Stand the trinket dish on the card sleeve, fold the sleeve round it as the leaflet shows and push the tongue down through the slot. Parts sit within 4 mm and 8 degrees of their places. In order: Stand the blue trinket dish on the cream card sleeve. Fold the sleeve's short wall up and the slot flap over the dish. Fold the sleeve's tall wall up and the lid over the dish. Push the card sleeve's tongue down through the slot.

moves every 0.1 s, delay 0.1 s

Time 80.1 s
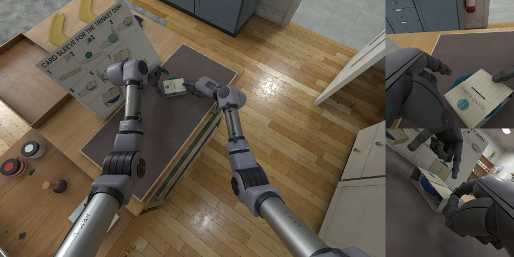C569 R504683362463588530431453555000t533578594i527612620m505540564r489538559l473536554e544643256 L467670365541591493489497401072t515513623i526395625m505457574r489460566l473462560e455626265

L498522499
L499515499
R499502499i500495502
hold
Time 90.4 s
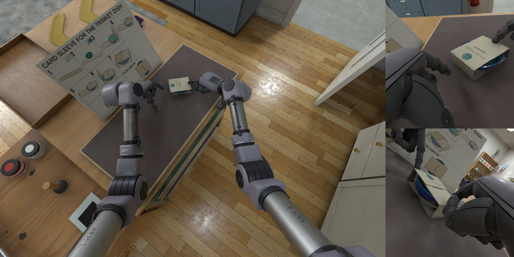C569 R508680365464590527429455555000t533578594i525597625m505540564r489538559l473536554e548640260 L462676350542591493493496400072t515513623i526395624m505457574r489460566l473462560e455641250

Ri499484501
Ri499491500
R500503499i500494500
Ri500499500
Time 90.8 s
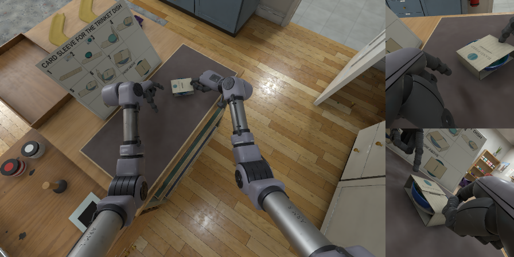C569 R509678365466590526428457555000t533578595i524586626m505540564r489538559l473536554e547640260 L462676350542591493493496400072t515513623i526395624m505457574r489460566l473462560e454641250

Ri500502500
Ri501504500
Ri501506499
Ri501507499
Ri501507499
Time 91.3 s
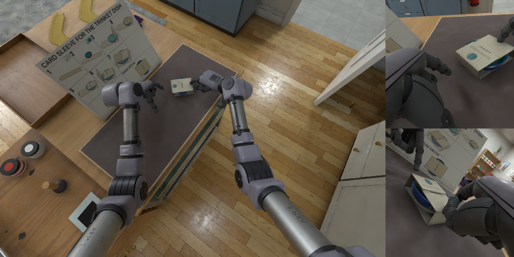C569 R509678365467591526428458555000t533578595i524591626m505540564r489538559l473536554e547640261 L462676349542591493493496400072t515513623i526395624m505457574r489460566l473462560e454641250

Ri501507499
Ri501510498
Ri501510497
Ri501509497
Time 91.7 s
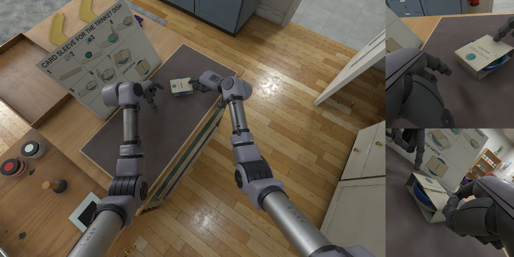C569 R509679365467591525428458555000t533578595i526603624m505540564r489538559l473536554e547640261 L462676349542591493493496400072t515513623i526395624m505457574r489460566l473462560e454641250

hold
hold
hold
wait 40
R511498497500501500500 L503500500500501500500
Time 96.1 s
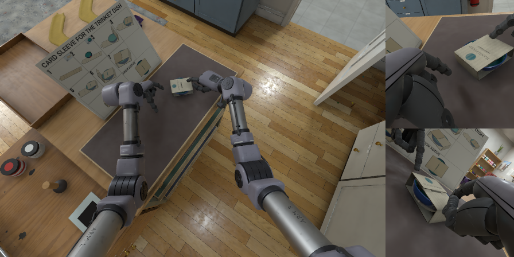C569 R509679365467591525428458555000t533578595i526610622m505540564r489538559l473536554e547640261 L462677349542591493493496400072t515513623i526395624m505457574r489460566l473462560e454641250

R522498495500502500500 L506499501
R525504497 L510500501500501500500
R519512501 L511500501
R509519502 L510500502
